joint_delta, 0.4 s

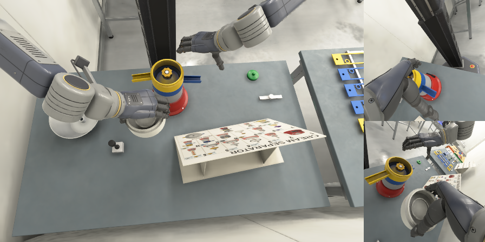R joints 61 76 -99 92 110 -66 -71, 427 -188 271, 1 -1 -100, -6 100 -1, 96, tips 15 -20 119, 22 106 124, 4 105 126, -12 102 122, -28 98 106. L joints 37 69 -103 102 103 -74 -83, 288 52 240, 1 -1 -100, 81 58 0, 96, tips 15 27 114, 21 -122 114, 4 -122 116, -12 -122 112, -29 -118 91. Torso joints 744. Base. Camera 655 -171 791, -30 13 -94, 34 94 2

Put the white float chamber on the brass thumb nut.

R519525470689446570652499t498512502i499481505m500492501r500497501l500502500 L676501429479497464343500t500502500i500501500m500500500r500501500l500499500 B500500500
